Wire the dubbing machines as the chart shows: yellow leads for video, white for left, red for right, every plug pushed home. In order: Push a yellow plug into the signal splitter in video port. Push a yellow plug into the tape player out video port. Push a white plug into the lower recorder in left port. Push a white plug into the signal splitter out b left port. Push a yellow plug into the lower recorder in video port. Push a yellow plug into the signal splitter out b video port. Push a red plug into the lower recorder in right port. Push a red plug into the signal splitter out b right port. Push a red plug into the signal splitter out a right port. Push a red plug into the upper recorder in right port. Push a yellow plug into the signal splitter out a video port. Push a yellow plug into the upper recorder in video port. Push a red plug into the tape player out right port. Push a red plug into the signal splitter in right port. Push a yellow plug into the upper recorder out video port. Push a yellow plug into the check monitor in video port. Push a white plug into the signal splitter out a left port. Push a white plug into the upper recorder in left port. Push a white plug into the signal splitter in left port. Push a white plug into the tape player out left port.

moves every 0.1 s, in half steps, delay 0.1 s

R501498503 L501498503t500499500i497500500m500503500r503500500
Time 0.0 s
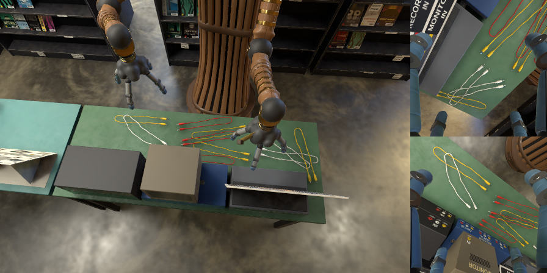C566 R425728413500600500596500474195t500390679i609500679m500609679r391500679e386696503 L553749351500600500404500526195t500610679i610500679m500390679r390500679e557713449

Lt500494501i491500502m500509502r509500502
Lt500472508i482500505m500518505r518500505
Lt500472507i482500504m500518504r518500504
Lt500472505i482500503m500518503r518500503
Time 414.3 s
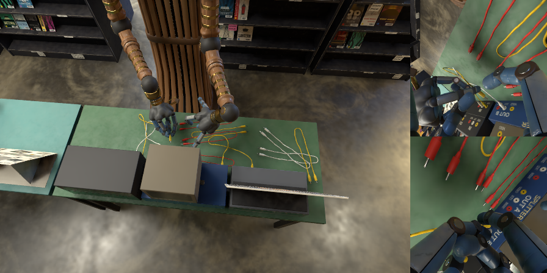C566 R447800386526577442490443419000t500515657i510500679m500476611r489500679e382740521 L480788393440578520579562496025t500523662i646500658m500478663r354500658e502737482

R504502493502502505500 L503498495503504499500e517498484
R504500493500504504500 L502498496501504498500e519498485
R501500494499504506500 L504498500501504498500e521496488
R501502494501504507500 L505500503503504499500e524496487
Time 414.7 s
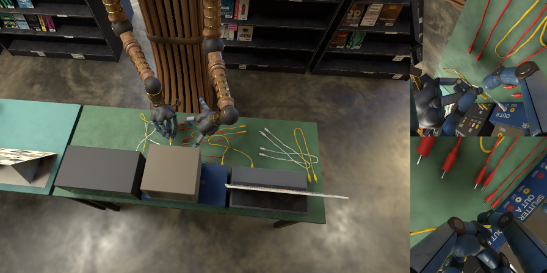C566 R448801384521579442491443419000t500516656i510500679m500476611r489500679e384740518 L480788392442578523579561494025t500523662i646500658m500478663r354500658e505737480

R503504486501504507500 L504500500503504499500e526496484
R506508479501506507500 L502500496504506497500e529494479
R507512477502506510500 L506500496505506498500e532492476
R505510476501506512500 L506500496505506498500
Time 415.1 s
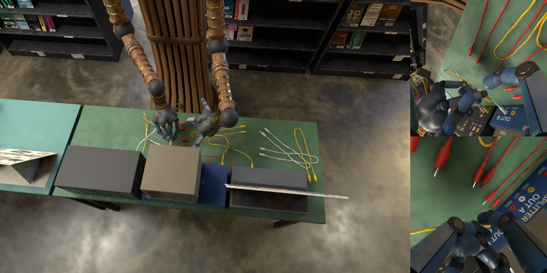C566 R449802380514580442491443418000t500516656i510500679m500476611r489500679e387739513 L482788392444578528580560493025t500523662i646500658m500478663r354500658e511736477

R506510479502506510500 L506500496504506497500e526490475
R507512472501506512500 L502500496505508498500
R506516456501510516500 L505500494506510496500e537484462
R504518446502510519500 L506502492506512496500e541480458
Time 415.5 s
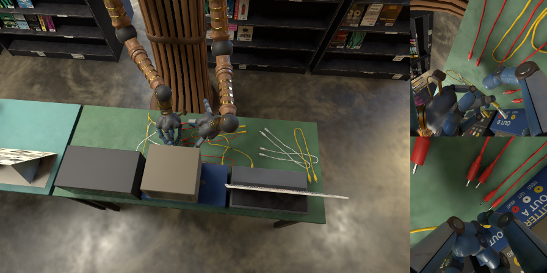C566 R450806374504582442493443418000t500516656i510500679m500476611r489500679e392738505 L483789391447577534580559491025t500523662i646500658m500478663r354500658e516734472

R501512449503506513500 L511504492506510496500
R498504463 L503502495505508498500
R495498484 L498498499503504499500
hold
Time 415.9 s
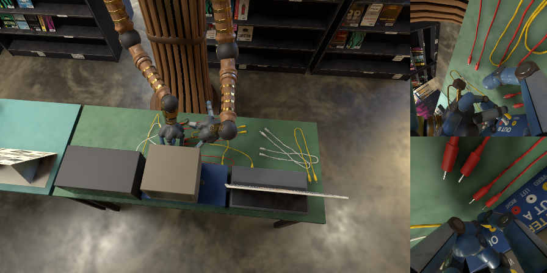C566 R451809363495582444494443418000t500515656i510500679m500476611r489500679e399735492 L485790389451577542581558488025t500523662i646500658m500478663r354500658e522730465

L498496504
hold
hold
R499498497
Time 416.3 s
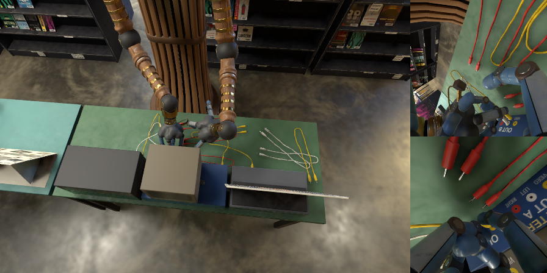C566 R450808364496582443494443418000t500516656i510500679m500476611r489500679e399735492 L485790389451577541581558488025t500523662i646500658m500478663r354500658e522730465

R500498496
R500498496
R497498496
R497498496
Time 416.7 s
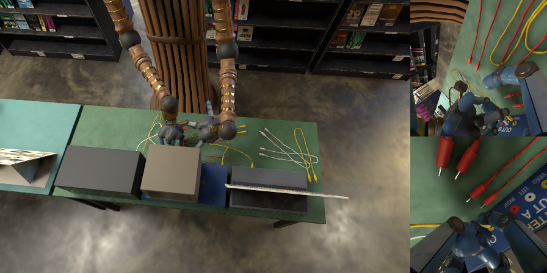C566 R451808362496582443494443418000t500516656i510500679m500476611r489500679e399735491 L485790389451577542581558488025t500523662i646500658m500478663r354500658e522730465

R497498496
R498498495
R496498494
hold
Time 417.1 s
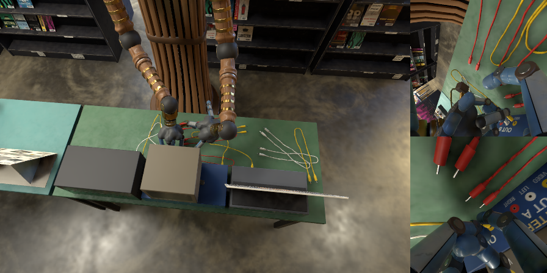C566 R450808362496583444494444418000t500515657i510498679m500476611r489498679e400735490 L485790389451577541581558488025t500523662i646500658m500478663r354500658e522730465

hold
hold
R500496500
R500496504
R496496507
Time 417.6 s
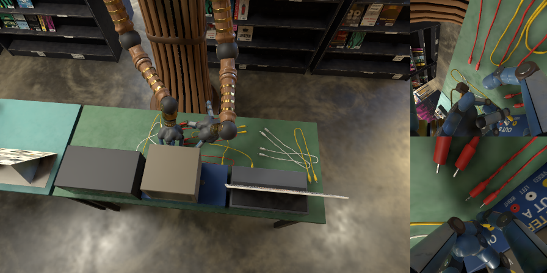C566 R450808362496583444494444418000t500516656i510498679m500476611r489498679e400735490 L485790389451577541581558488025t500523662i646500658m500478663r354500658e522730465

R496496509
hold
hold
R500498500
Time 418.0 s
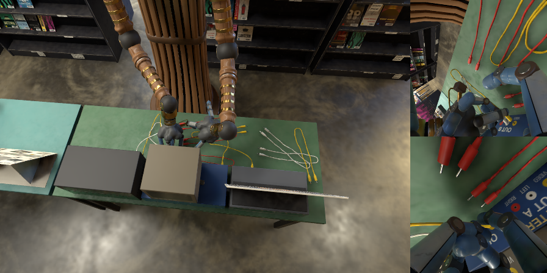C566 R450808363496582444494443418000t500516656i510500679m500476611r489500679e399735491 L485790389451577541581558488025t500523662i646500658m500478663r354500658e522730465

R499498497
R499498497
R499500497
R497500496
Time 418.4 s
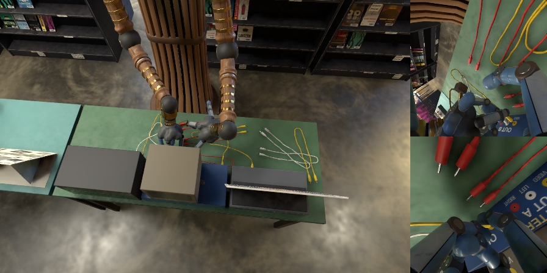C566 R450808362496582444494443418000t500515657i510500679m500476611r489500679e399735490 L485790389451577541581558488025t500523662i646500658m500478663r354500658e522730465

R498498495
hold
hold
hold
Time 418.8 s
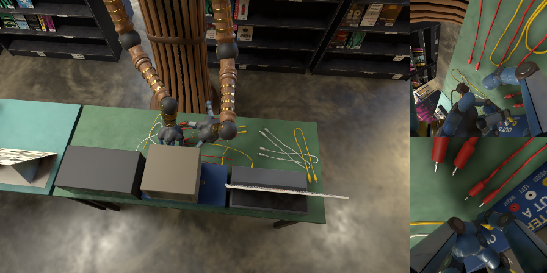C566 R450808361495582444494443418000t500515656i510499679m500476611r489499679e400735490 L485790389451577541581558488025t500523662i646500658m500478663r354500658e522730465

R497496496
R497496492
R498496490
R496496489
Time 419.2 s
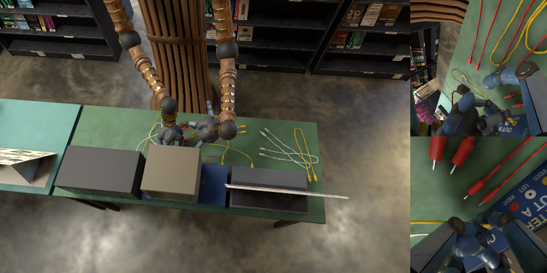C566 R450808360496582444494443418000t500516656i510499679m500476611r489498679e400735489 L485790389451577541581558488025t500523662i646500658m500478663r354500658e522730465

R496496489
R496496489
R496496489
R496496487
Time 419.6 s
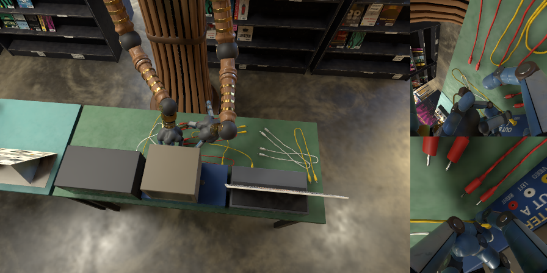C566 R450808359496583444494444418000t500516656i510496678m500476611r489496679e400734488 L485790389451577541581558488025t500523662i646500658m500478663r354500658e522730465

R495494484
R496494482
R496496482
R495494484
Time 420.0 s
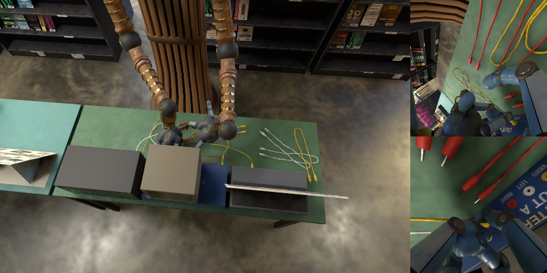C566 R449808357496583444494444417000t500515657i510494678m500476611r489494678e401734486 L485790389451577541581558488025t500523662i646500658m500478663r354500658e522730464

hold
hold
hold
R496498494
R497500501
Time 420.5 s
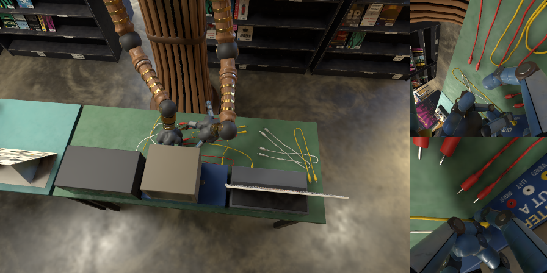C566 R449808357496583444494444417000t500516656i510493678m500476611r489493678e401733486 L485790389451577541581558488025t500523662i646500658m500478663r354500658e522730464

R498500508
R501500512
R500502513
R500502513
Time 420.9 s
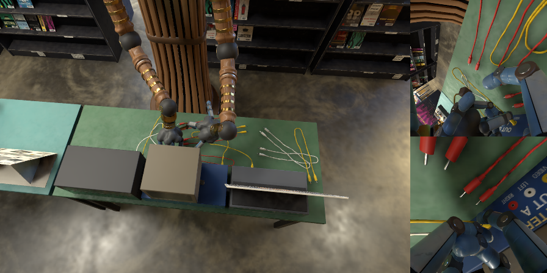C566 R450808358496583444493444418000t500516656i510499678m500476611r489499679e400734487 L485790389451577542581558488025t500523662i646500658m500478663r354500658e522730464

hold
hold
hold
Rt500504494i507500501r493500501
hold
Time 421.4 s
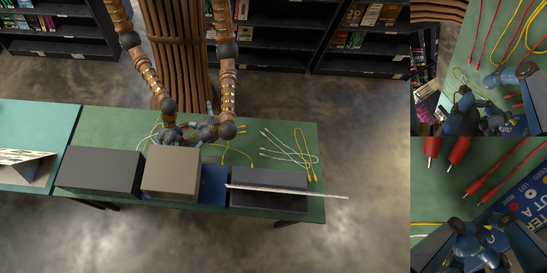C566 R450809359496582443493443418000t500515657i510502679m500476611r489502679e400734488 L485790389451577541581558488025t500523662i646500658m500478663r354500658e522730465

Ri507499501r493499501
Rt500503496i507499501r495499500
Rt500503497i503499500r499499500
Ri500499500r500499500
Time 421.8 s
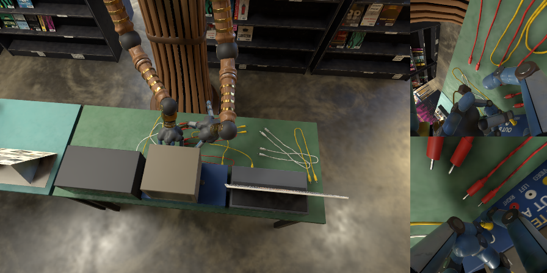C566 R450809360496582443494443418000t500517652i517501679m500476611r483501679e400734489 L485790389451577541581558488025t500523662i646500658m500478663r354500658e522730465

Rt500502498
Rt500502499r500499500
R498498504
Rt500502500
hold
Rt500502500
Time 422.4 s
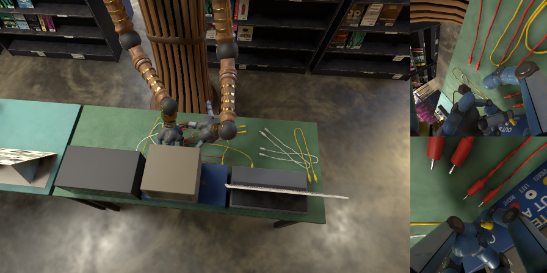C566 R450809360496582444494443418000t500516655i517500679m500476611r483501679e400734489 L485790389451577541581558488025t500523662i646500658m500478663r354500658e522730465

R497494505t500502498
R499476520499500497500t500504495
R496454538499498493500 L498498504498502499500
R485446562498492486500t500504495 L493496505495508497500
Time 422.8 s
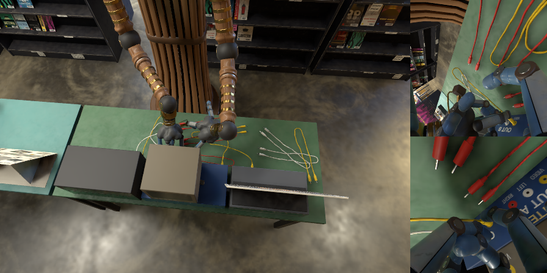C566 R450805362497582443493443418000t500516654i517500679m500476611r483500679e399735491 L485790389451577542581558488025t500523662i646500658m500478663r354500658e522730465

R471446575497490479500t500503496 L487496504491516496500
R456454579498488477500 L481496506485524495500
R448462577498488477500 L479498505482526496500e502502501
R444468577499488475500 L479500505482528496500
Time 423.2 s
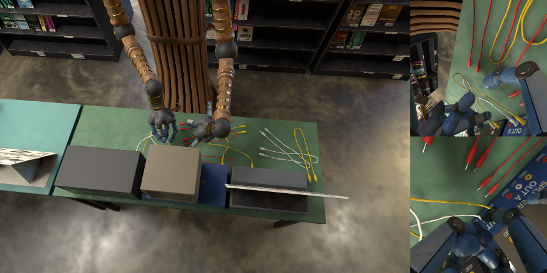C566 R443794378514581443491444418000t500517652i517500679m500476611r483500679e388739509 L482789390460582541579554471025t500523662i646500658m500478663r354500658e521731465

R441472573500486473500t500502499 L479498505481528493500
R445476566499484470500e453492584 L479498505481528493500
R447478561497484470500t500502499 L477498506482528496500
R445478557497484470500t500502499 L477496506482528496500
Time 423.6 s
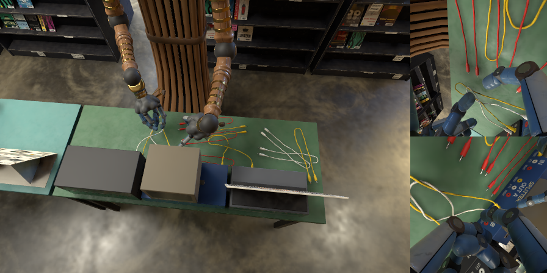C566 R432788394536576445488446417000t500517653i517500679m500476611r483500679e378739530 L479790390472589536573544448025t500523662i646500658m500478663r354500658e520732467

R440480557498484468500t500502500 L477496506481528493500
R441480555498484468500t500502500 L477498506480528495500
R442482554498484468500t500503498 L474498507482528496500
R438486552498484468500t500504495 L473500504482528496500
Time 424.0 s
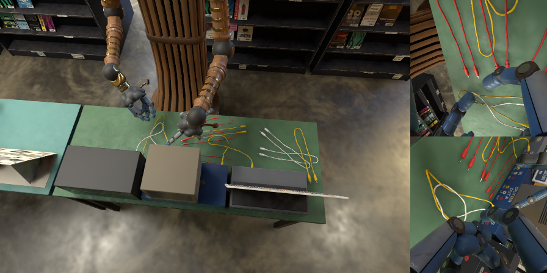C566 R421783406558564450486448416000t500515656i517500679m500476611r483500679e370736544 L474789391483594528560533427025t500523662i646500658m500478663r354500658e518733470

R436490548498484468500 L472504502481528493500
R438494543497486470500t500504494 L472510497481528493500
R443496538497486474500e493498496 L471518490482528496500
R452498530497488479500 L468526484482528496500
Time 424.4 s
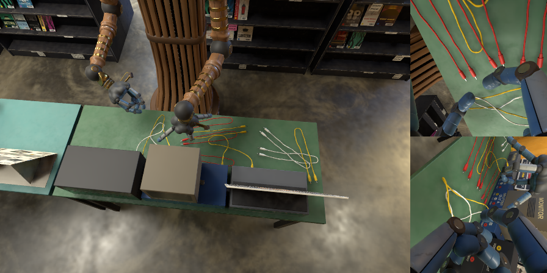C566 R408781416576548457483450415000t500517652i517500679m500476611r483500679e368734549 L468791390492598518544519412025t500523662i646500658m500478663r354500658e515734472

R465500521499492484500 L467532481480528495500
R482500509500496491500t500502498 L467532481482526496500
R496500504500498496500t500502499 L470530480484522496500
L478526482486518497500
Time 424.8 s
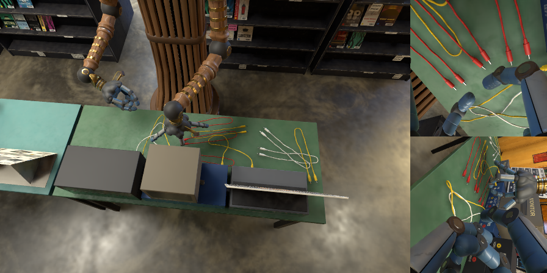C566 R402780420583540460483451415000t500517652i517500679m500476611r483500679e367734548 L460798385499600506525506403025t500523662i646500658m500478663r354500658e514734471

Rt500502499 L483520489489514499500
Rt500502499 L491508496493506501500
Rt500502500 L497502501
Rt500502500
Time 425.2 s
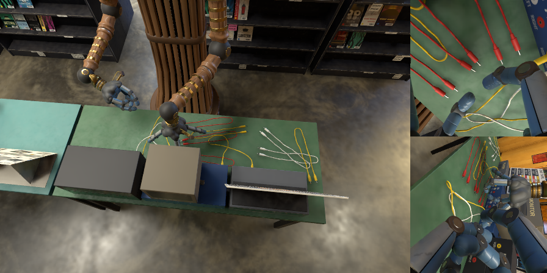C566 R402780420583540460483451415000t500516654i517500679m500475611r483500679e367734548 L457802382500600500517500401025t500523662i646500658m500478663r354500658e514733470

hold
Rt500504495 L502498501
hold
R502500501t500504494 L502498501
L502498501
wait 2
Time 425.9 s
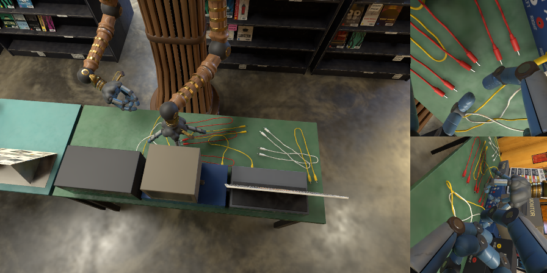C566 R402781420583540460483451415000t500517652i517500679m500476611r483500679e367734548 L457802382500600500517500401025t500523662i646500658m500478663r354500658e514733470

L512508504500496500500
Rt500502498 L520518505500492500500
Rt500502499 L522526509500490500500
L526530511498488499500
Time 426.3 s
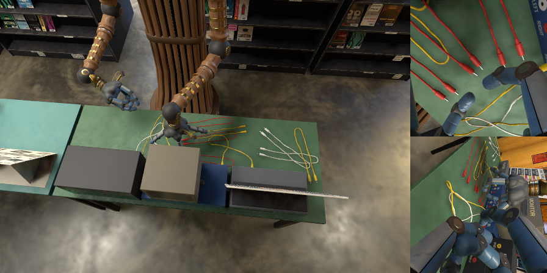C566 R402781420583540460483451414000t500517652i517500679m500476611r483500679e367734548 L460805383500600500521500402025t500523662i646500658m500478663r354500658e513734472

Rt500502500 L527532509498488499500
Rt500502500 L526532506500488500500
Rt500502500 L515530505
Rt500503498 L505526503
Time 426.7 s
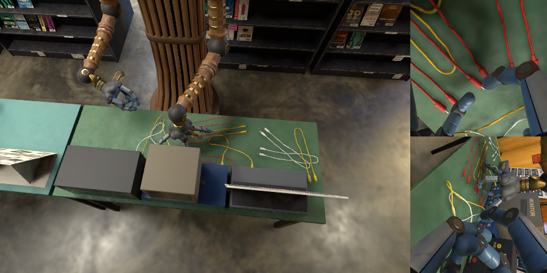C566 R402781420583540460483451415000t500516656i517500679m500476611r483500679e367734548 L465813384500600500530500404025t500523662i646500658m500478663r354500658e512735477

Rt500504495 L504518496498500499500
L504510491
Rt500504494 L505506489
L504508491
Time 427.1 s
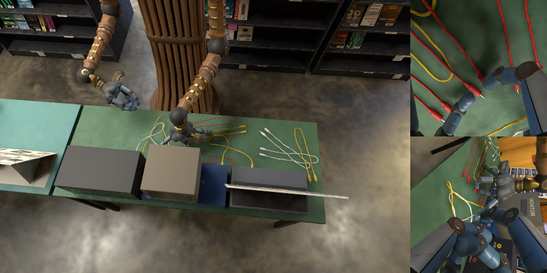C566 R402781420583540460483451415000t500517654i517500679m500476611r483500679e367734547 L466816383500600500530500404024t500522662i646500658m500478663r354500658e512735476

L504510491t500502502
L504510491
Rt500502498 L504512496t500504504
Rt500502499 L502508501t500501502
